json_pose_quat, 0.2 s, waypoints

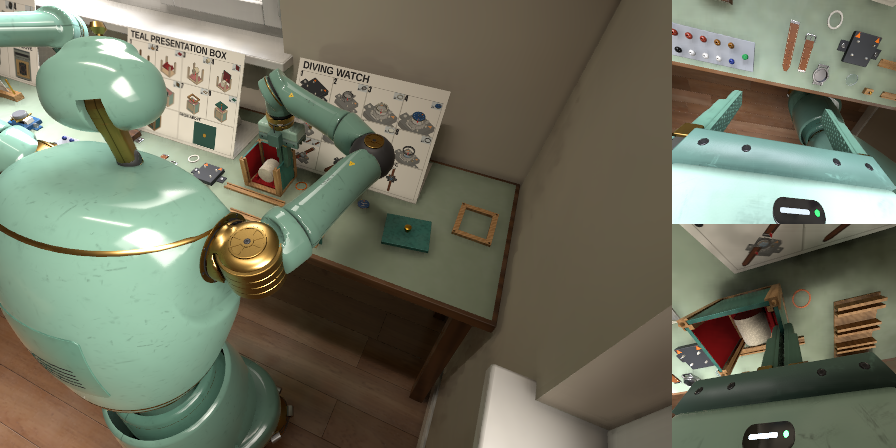R 542 -56 91, -1 0 -100, 1 -100 0, 4. L 377 348 209, 0 0 -100, 0 -100 0, 110. Base. Camera -121 -505 749, 60 26 -76, 42 -91 2
{"right": {"position": [0.542, -0.056, 0.091], "rotation": [0.000, -1.000, -0.006, 0.004], "gripper": 0.004}, "left": {"position": [0.377, 0.348, 0.209], "rotation": [0.000, -1.000, -0.001, 0.000], "gripper": 0.110}, "base": [0.000, 0.000, 0.000]}

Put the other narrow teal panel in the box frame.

{"right": {"position": [0.542, -0.055, 0.090], "gripper": 0.018}}
